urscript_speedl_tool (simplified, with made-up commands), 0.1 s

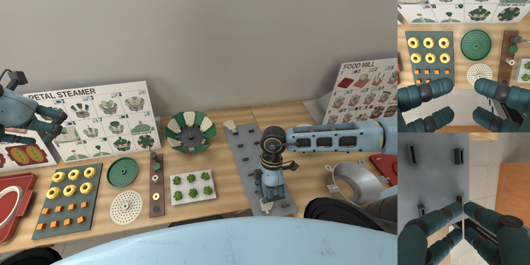R 240 566 99, 11 82 -56, 15 -57 -81, 0, tips 18 -8 131, 19 7 131, -19 7 131, -19 -8 131. L -366 321 193, 0 100 0, 99 0 15, 20, tips 19 18 109, 19 -18 109, -19 -18 109, -19 18 109. Base. Head -9 57. Camera 643, 0 84 54, 100 0 0

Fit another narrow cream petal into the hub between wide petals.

right: speedl(in_tool([0.000, 0.018, -0.023, 0.00, 0.00, 0.00]), a=5)
right: rq_move(255)
right: set_thumb([0.000, 0.000, 0.000])
right: set_index([0.000, 0.000, 0.000])
right: set_middle([0.000, 0.000, 0.000])
right: set_ring([0.000, 0.000, 0.000])
left: speedl(in_tool([0.000, 0.000, 0.000, 0.00, 0.00, 0.00]), a=5)
left: rq_move(210)
left: set_thumb([0.000, 0.000, 0.000])
left: set_index([0.000, 0.000, 0.000])
left: set_middle([0.000, 0.000, 0.000])
left: set_ring([0.000, 0.000, 0.000])
set_base([0.000, 0.000, 0.00])
set_head([0.00, 0.00])
